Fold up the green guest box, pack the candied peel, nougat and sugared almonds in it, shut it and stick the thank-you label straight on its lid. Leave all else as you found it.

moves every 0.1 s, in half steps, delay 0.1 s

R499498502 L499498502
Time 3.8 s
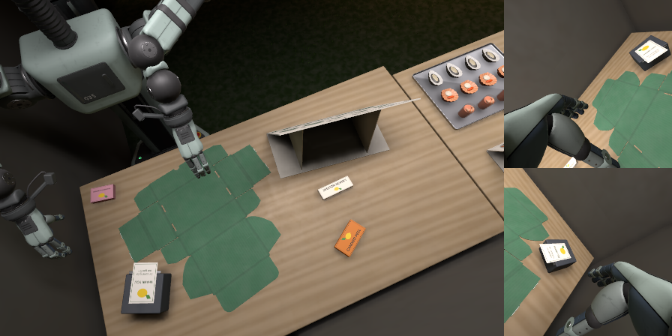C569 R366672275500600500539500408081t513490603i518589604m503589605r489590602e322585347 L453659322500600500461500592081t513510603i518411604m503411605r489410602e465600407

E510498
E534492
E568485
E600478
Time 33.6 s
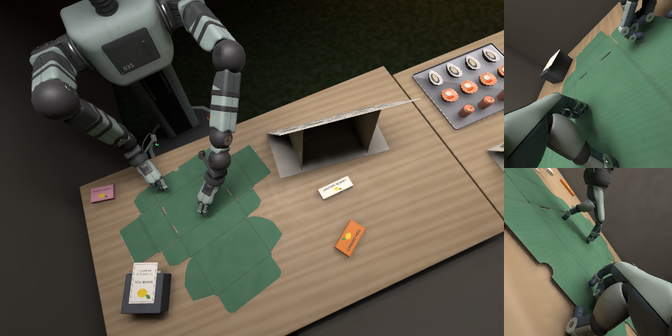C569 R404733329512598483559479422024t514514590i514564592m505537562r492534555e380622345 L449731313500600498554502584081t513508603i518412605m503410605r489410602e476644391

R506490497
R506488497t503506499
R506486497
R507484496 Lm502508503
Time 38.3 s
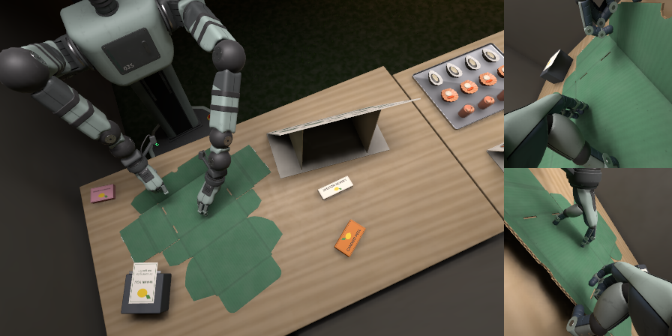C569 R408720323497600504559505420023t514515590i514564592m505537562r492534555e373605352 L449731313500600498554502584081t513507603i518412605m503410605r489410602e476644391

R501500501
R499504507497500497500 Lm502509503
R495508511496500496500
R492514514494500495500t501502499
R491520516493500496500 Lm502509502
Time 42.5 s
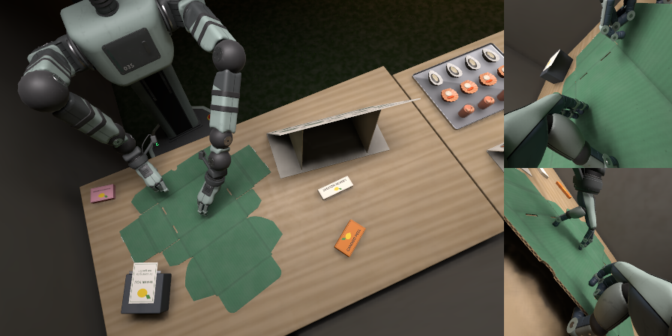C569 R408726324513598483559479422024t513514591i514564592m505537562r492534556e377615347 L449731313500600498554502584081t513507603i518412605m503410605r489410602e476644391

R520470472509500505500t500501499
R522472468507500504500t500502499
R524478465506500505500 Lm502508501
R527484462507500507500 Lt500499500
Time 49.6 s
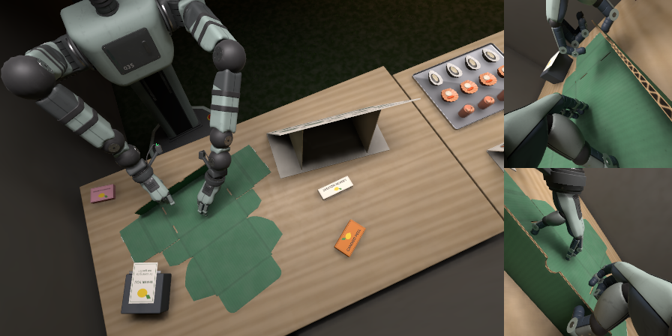C569 R417719312504600494560493421024t513514591i514564592m505537562r492534556e374608350 L449731313499600498554502584081t513507603i518412605m503410605r489410602e476644391

R519508474503500503500
R513508480503500503500t500501499
R508506486t500502499
R505504491
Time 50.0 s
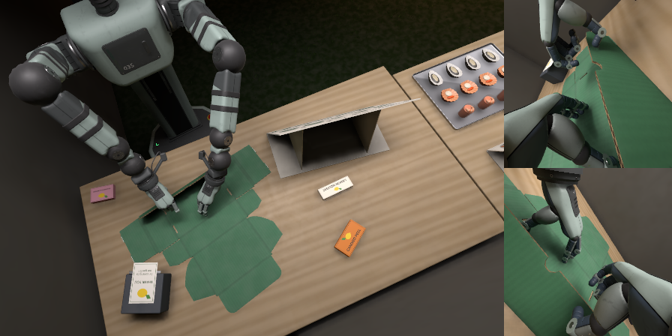C569 R420721307502600497561496421025t514513591i514564592m505537562r492534556e376612348 L449731313500600498554502584081t513507603i518412605m503410605r489410602e476644391

Rt499502499
Rt499503499
hold
Rt499503499
R497494506499500499500
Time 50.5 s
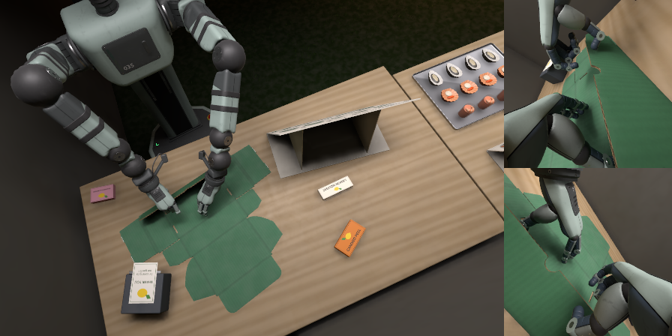C569 R421721306502600497561496421024t514514591i514564592m505537562r492534556e376613348 L449731313500600498554502584081t513507603i518412605m503410605r489410602e476644391

R492490514497500497500t499503499 Lm501507502
R485490522496500496500
R481490526496500496500
R477492533496500496500
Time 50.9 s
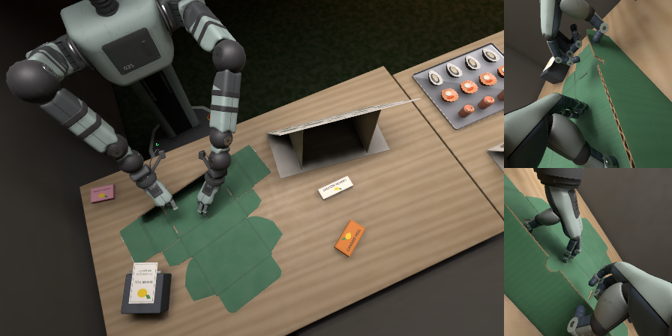C569 R419719309504600495560493421023t513515590i514564592m505537562r492534556e375611349 L449731313500600498554502584081t513507603i518412605m503410605r489410602e476644391

R476496535
R478498532499500499500
R482498525t500499501
R489500515
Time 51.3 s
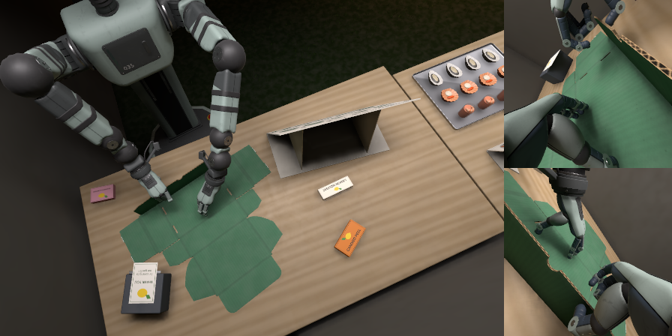C569 R414718316506600493560491421022t513516590i514564592m505537562r492534556e373607350 L449731313500600498554502584081t513507603i518412605m503410605r489410602e476644391

hold
hold
Lm502506502
hold
Lt502500500
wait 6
Lt501500500m501506502
hold
hold
hold
hold
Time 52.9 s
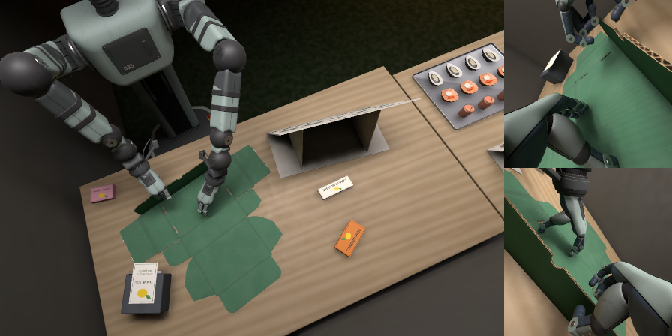C569 R413718317506600493560491421023t513515591i514564592m505537562r492534556e373607350 L449731313499600498554502584081t513507602i518412605m503410605r489410602e476644391

Lm501506501
hold
hold
hold
Lt501499500
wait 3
R490500493
R478498485499498499500
R465500476497496497500
R457500470496494496500
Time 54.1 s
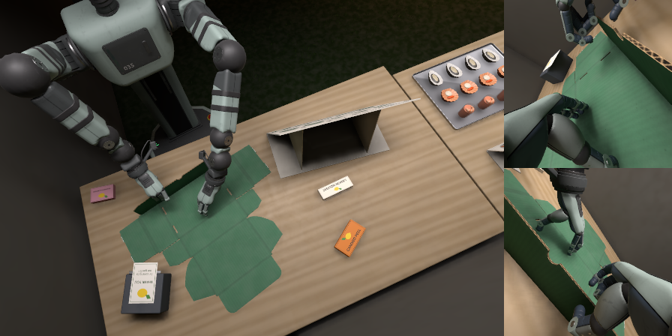C569 R411718315506600492561490421023t513515591i514564592m505537562r492534556e371607349 L449731313499600498554502584081t513507602i518412605m503410605r489410602e476644391

R455502469496494496500 Lm501507502
R456502468494494497500
R456506468497490497500
R459510467499486499500
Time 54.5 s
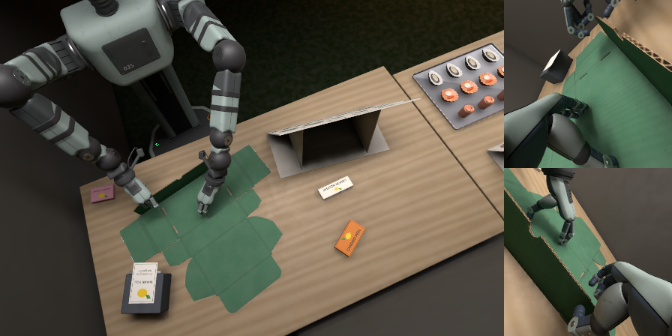C569 R402719309509599489564486424023t513515591i513564592m505537562r492534556e361608344 L449731313500600498554502584081t513507602i518412605m503410605r489410602e476644391

R469510466500480500500
R485506467500476500500
R501502473500470500500 Lt500499500
R512502478500468500500
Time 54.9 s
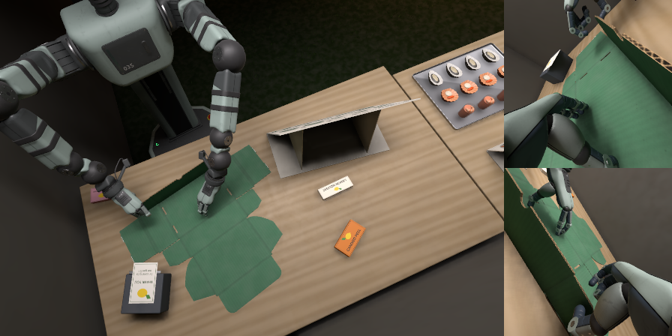C569 R396720301511599490574485434023t513515591i513564592m505537562r492534556e352613339 L449731313500600498554502584081t513507602i518412605m503410605r489410602e476644391

R521500484500466500500t500499500 Lm501507502
R522500488500466500500
R524498492500466500500
R525498493500468500500
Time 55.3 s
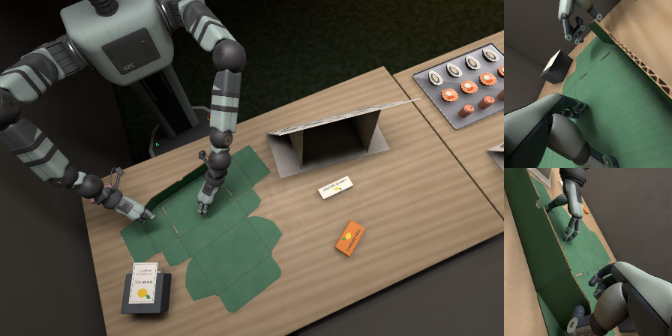C569 R399721298512599493588486454024t513514591i513564592m505537562r492534556e350617336 L449731313499600497554502584081t513507602i518412605m503410605r489410602e476644391

R525498496500468500500
R524498501500466500500t501501499
R524498503500466500500
R526498505500466500500t501502499
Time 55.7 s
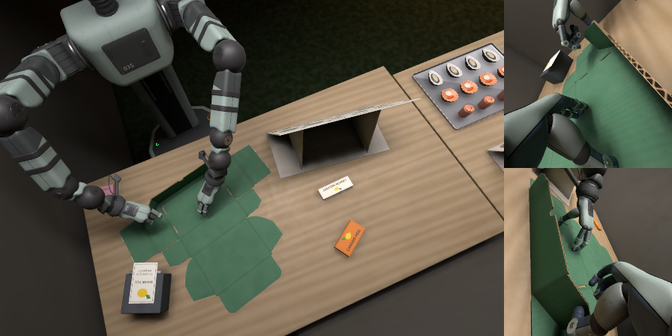C569 R403721297513599496595486473025t513513591i513564592m505537562r492534556e352621334 L448731313499600497554503584081t513507602i518412605m503411605r489410602e476644391

R526500508500466500500t500502499
R524500509500466500500
R523500513500466500500
R523500513500468500500 Lt501500500
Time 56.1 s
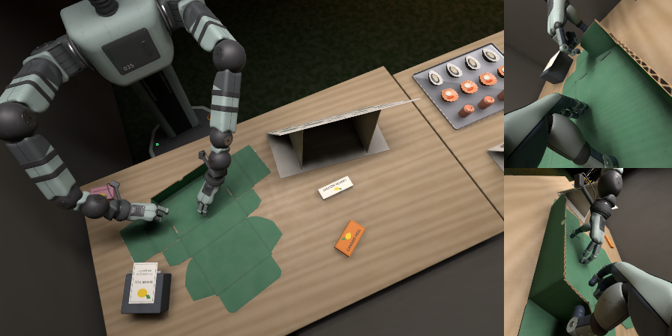C569 R409720298514599500599486502024t514514590i513564592m505537562r492534556e355626333 L448731313499600497554503584081t513507602i518412605m503411605r489410602e476644391

R522500515500468500500t500501500
R520500516500466500500
R519500518500466500500 Lm501506502
R518500519500466500500
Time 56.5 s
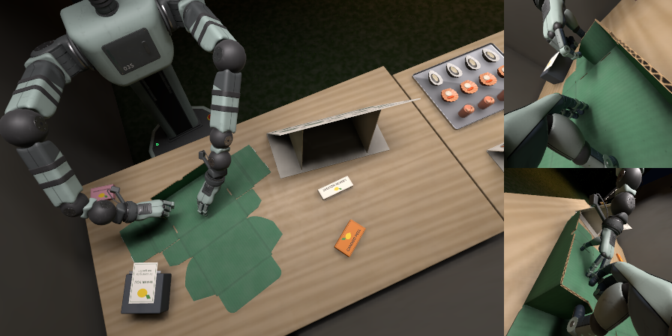C569 R413721301514599503596486523023t514515590i513564592m505537562r492534556e358631332 L448731313499600497554503584081t513507602i518412605m503411605r489410602e476644391

R515500522500466500500
R514500524500468500500 Lm502505501
R512498525500468500500
R509500525500468500500
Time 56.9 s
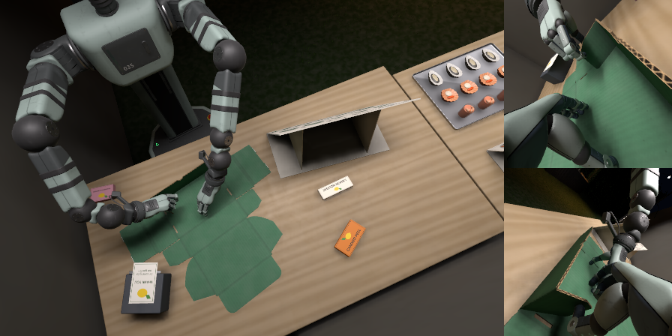C569 R417721305513599506586486549023t514515590i513564592m505537562r492534556e361637331 L448731313499600497554503584081t513507602i518412605m503411605r489410602e476644391

R506500522500472500500
R503500520500478500500t500500501
hold
Lm501505502
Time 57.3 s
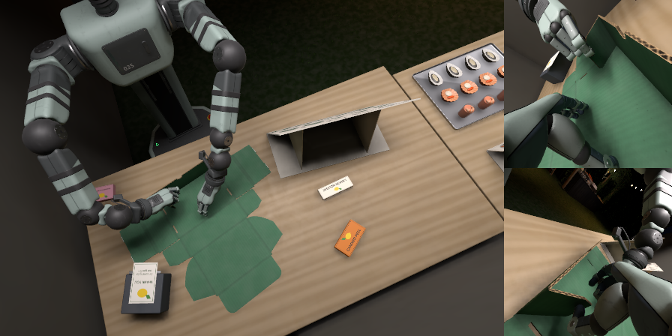C569 R418721310511599508574486565023t513515590i513564592m505537562r492534555e363641331 L449731312499600498554502584081t514507602i518412605m504411605r489410602e476644391

R500500503
hold
hold
Rt500501499
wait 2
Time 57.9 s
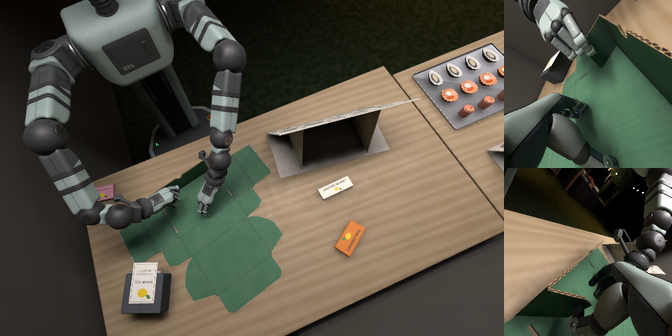C569 R418721310511599509574486566024t513514591i513564592m505537562r492534556e363641331 L449731313499600497554502584081t514507602i518412605m503410605r489410602e476644391

hold
hold
R500498503
R502498504
Rt501500500
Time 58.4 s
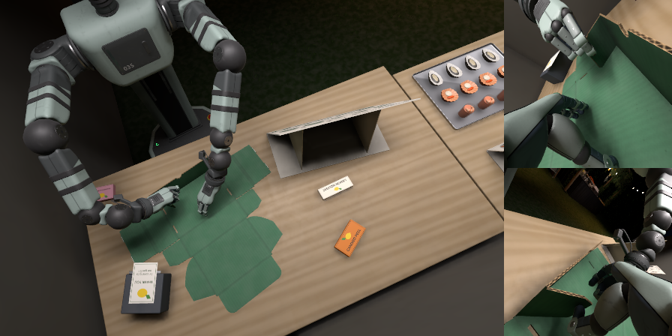C569 R418721310511599509574486566023t513515590i513564592m505537562r492534556e363641331 L449731313499600497554502584081t514507602i518412605m503410605r489410602e476644391

hold
R500500503
Lm501505502
Rt501500500
hold
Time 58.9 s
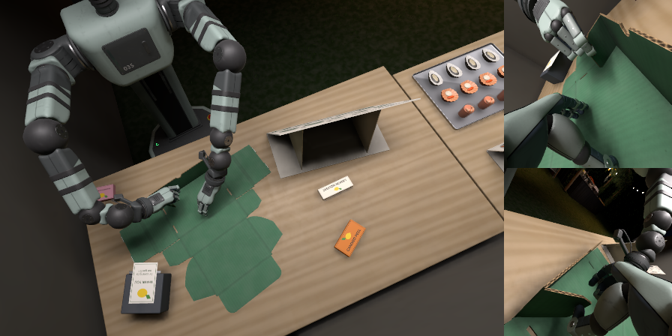C569 R418720310511599509574486566023t514515590i513564592m505537562r492534555e363640331 L449731313499600497554502584081t514507602i518412605m503410605r489410602e476644391

hold
Rt501500500
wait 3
Rt501500500
hold
Lm501504501
R500500500
R497500494500508500500
R494500486500516500500
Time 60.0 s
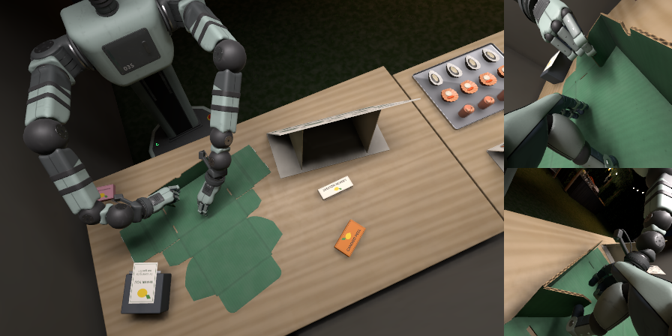C569 R418721310511599509574486566024t515514590i513564592m505537562r492534555e363641331 L449731313499600497554503584081t514507602i518412605m503410605r489410602e476644391

R489500479500524500500
R485500475500528500500
R484498476500530500500
R482496478500532500500t499500500 Lm501504502
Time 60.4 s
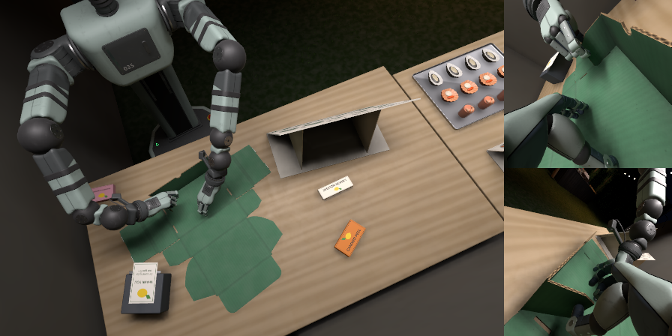C569 R416721306512599507583486554024t515514590i513564592m505537562r492534556e361638331 L449731313499600498554502584081t514507602i518412605m503410605r489410602e476644391

R479498478500532500500
R478498482500530500500
R481498488500524500500t499500500
R486500492500516500500
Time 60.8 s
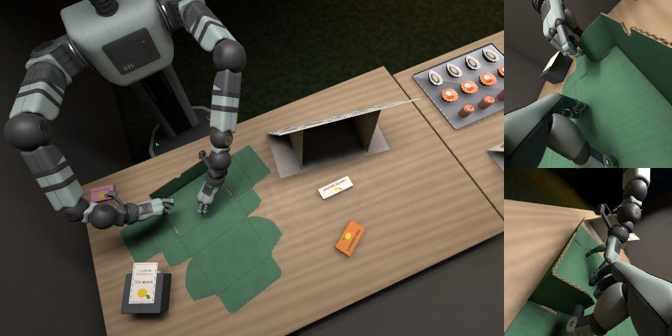C569 R413720302513599505592486536024t514514590i513564592m505537562r492534556e357633331 L449731313499600497554502584081t514507602i518412605m503410605r489410602e476644391

R493500496500508500500
hold
hold
hold
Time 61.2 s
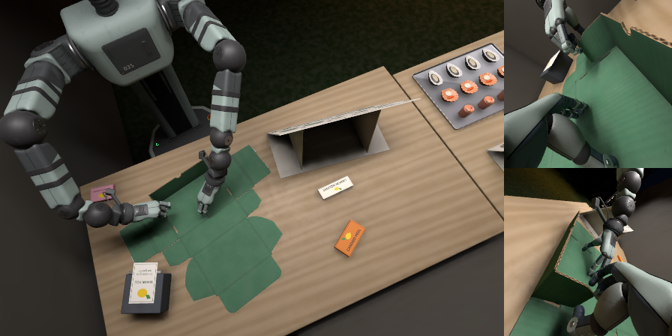C569 R410720300514599504595486526023t514515590i513564592m505537562r492534556e356631331 L449731313499600497554503584081t514507602i518412605m503410605r489410602e476644391

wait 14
Lm502505501
hold
hold
Lt500499500
hold
hold
hold
Lm501505502
hold
hold
hold
hold
hold
hold
hold
Lt499500501
hold
hold
hold
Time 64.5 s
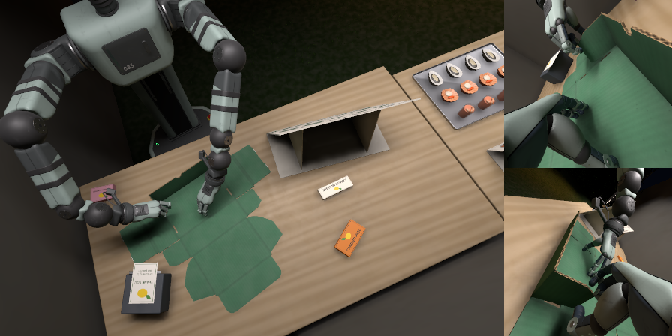C569 R410720300514599504595486526023t514515590i513564592m505537562r492534556e356631331 L448731313499600498554502584081t513507603i518412605m503411605r489410602e476644391

hold
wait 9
R500482500500506500500
R501464496500514500500 Lm502504502
R503450491499520501500
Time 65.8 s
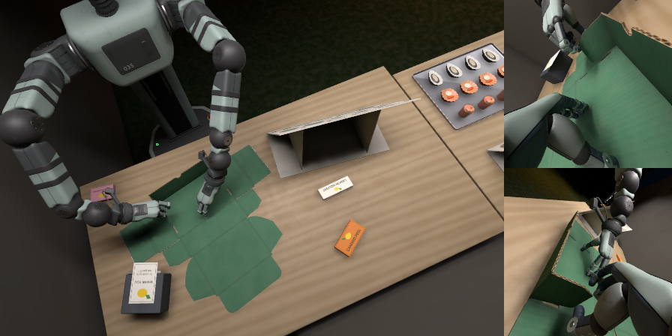C569 R410718300514599503596485523023t514515590i513564592m505537562r492534556e356630332 L448731313499600498554502584081t513507603i518412605m503411605r489410602e476644391

R505448489499524501500
R511460483500528503500 Lm501504501
R515478475502530504500
R519492471503528506500
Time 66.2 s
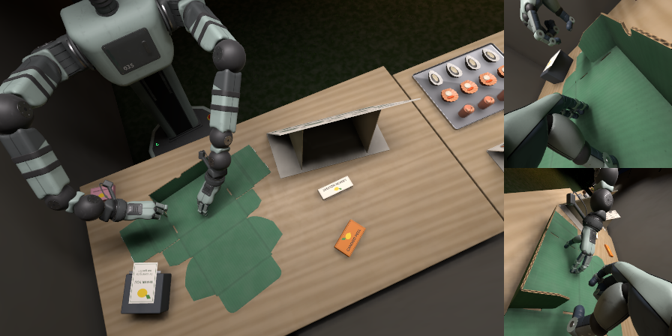C569 R412709296513599500599487505023t514515590i513564592m505537562r492534556e355620335 L448731313499600498554502584081t513507603i518412605m503410606r489410602e476644391

R520496472500528506500 L500516508
R519496474500528506500
R520494475500528506500 Lm502503501
R519494474502530504500
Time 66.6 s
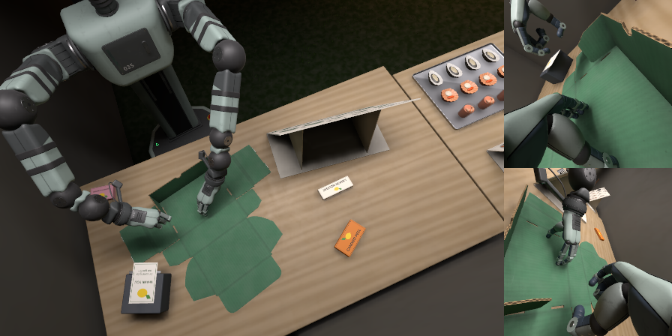C569 R416708290509600499598491484023t514515590i513564592m505537562r492534556e358619337 L448731313499600498554502584081t513507603i518412605m503411605r489410602e476644391

R519494474502530504500
R522494474500528506500
R522494474500528506500
R519496474500530506500
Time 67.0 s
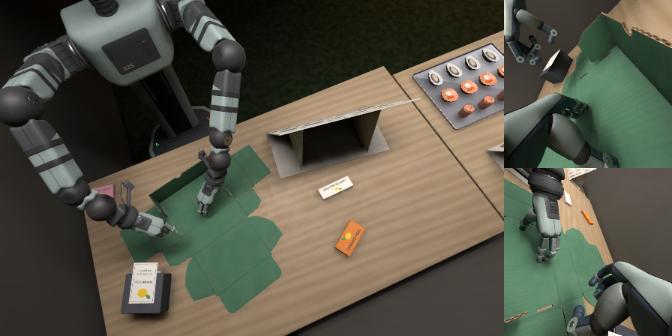C569 R420707284505600499593495463023t514515590i513564592m505537562r492534556e363618338 L448731313500600498554502584081t513507603i518412605m503410605r489410602e476644391

R517496473500530506500
R519500474503528506500
R519506474503528506500
R517514473502528504500
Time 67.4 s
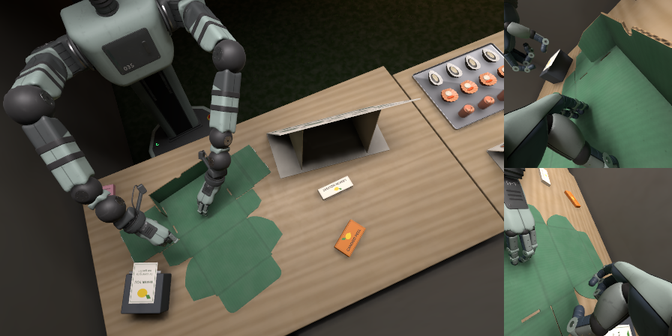C569 R424707278501600500583500444023t514515590i513564592m505537562r492534556e368619340 L449731313500600498554502584081t513507603i518412605m503410605r489410602e476644391

R516520474503528503500
R515522473503530503500 Lm501504502
R516522474503530503500
R516522477503528503500
